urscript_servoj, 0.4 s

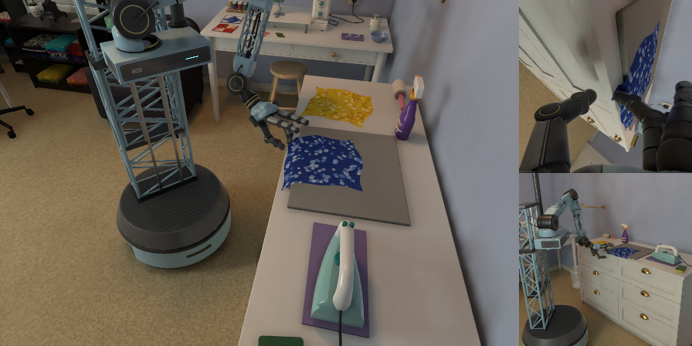R joints -78 65 -27 137 22 -56 38, 507 344 207, 77 25 -59, 56 18 81, 30, tips 0 -28 175, 30 118 162, 0 26 177, -30 118 162. Torso joints 593. Camera 1306 -297 978, -62 41 -68, 54 84 1
servoj([-1.3690, 1.1384, -0.4677, 2.3995, 0.3852, -0.9835, 0.6606])
rq_move(205)
set_thumb([0.000, -0.028, 0.175])
set_index([0.030, 0.118, 0.162])
set_middle([0.000, 0.026, 0.177])
set_ring([-0.030, 0.118, 0.162])
set_torso([0.593])

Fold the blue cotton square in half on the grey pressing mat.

servoj([-1.3234, 1.0466, -0.4786, 2.4007, 0.2670, -0.8532, 0.6447])
rq_move(216)
set_thumb([0.000, -0.024, 0.175])
set_index([0.030, 0.125, 0.157])
set_middle([0.000, 0.021, 0.178])
set_ring([-0.030, 0.125, 0.157])
